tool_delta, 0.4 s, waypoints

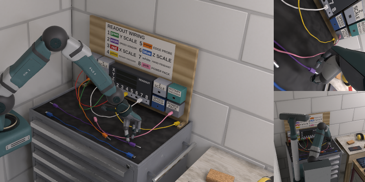R 56 1085 1544, 10 93 -36, 72 19 67, 17, tips 13 10 124, 20 44 118, 5 40 64. Base. Camera 1118, 3 48 88, 100 -6 0

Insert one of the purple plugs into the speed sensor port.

R501503506500500500501t500500500i500500500m500500501 B500500500
